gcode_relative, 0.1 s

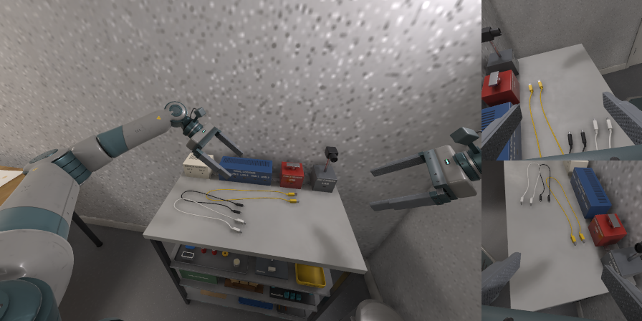R 609 -213 260, 18 64 -75, 98 -16 9, 128. L 618 227 230, 3 -79 -62, -100 -3 0, 128. Base. Head 20 36. Camera 138 29 626, 76 27 -60, 33 -94 0

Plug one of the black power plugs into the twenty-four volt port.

G4 P0
